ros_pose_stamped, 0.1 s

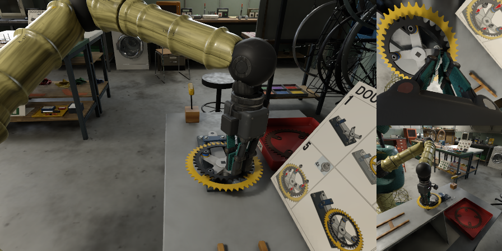R 514 -576 967, 0 0 -100, -49 -87 0, 8. Base. Camera 75 -714 1312, 74 47 -48, 53 -85 0
pose: {position: {x: 0.5144, y: -0.5757, z: 0.9667}, orientation: {x: 0.967, y: -0.254, z: -0.001, w: 0.002}}
gripper: {position: 0.0080}
base: {forward: 0.0000, left: 0.0000, turn_left: 0.000}

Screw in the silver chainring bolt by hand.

pose: {position: {x: 0.5130, y: -0.5787, z: 0.9664}, orientation: {x: 0.990, y: -0.141, z: -0.001, w: 0.000}}
gripper: {position: 0.0171}
base: {forward: -0.0002, left: 0.0000, turn_left: 0.000}
